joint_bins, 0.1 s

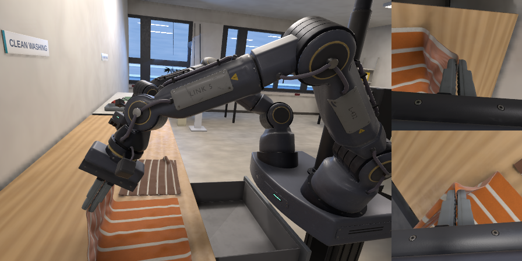R joints 12 55 35 69 -59 45 -103, 702 -135 1035, 49 15 -86, -55 -71 -44, 2. L joints -4 49 3 70 -37 37 -65, 702 178 1035, 50 -1 -86, 86 1 50, 3. Torso joints 593. Base. Camera 591 600 1318, -22 -94 -28, -98 21 7

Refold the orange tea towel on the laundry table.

131 124 129 137 129 127 127 0 126 123 125 140 126 122 133 2 128 128 128 128
